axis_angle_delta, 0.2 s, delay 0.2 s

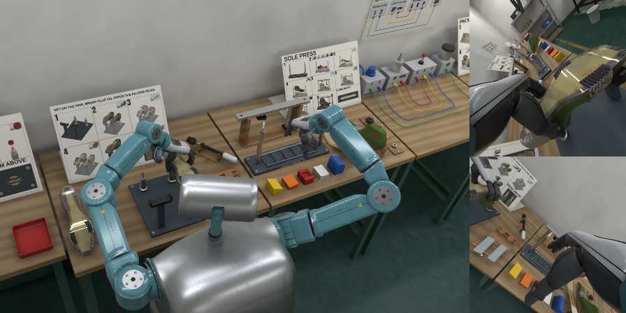R 367 -433 310, 0 0 -100, 100 0 0, 96, tips 15 -12 123, 21 106 124, 4 106 125. L 558 -81 152, 3 -1 -100, -1 100 -1, 66, tips 15 -5 125, 21 -86 126, 4 -86 126. Base. Camera -572 400 1433, 60 -38 -70, -45 -89 9

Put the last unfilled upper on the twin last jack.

right position: 0.0 0.0 0.0
left position: 0.1 0.1 3.7; rotation: 0.87 0.00 -0.49 0.1; gripper: 8.6; thumb: 0.0 0.9 0.0; index: 0.0 -1.1 0.0; middle: 0.0 -1.0 0.0
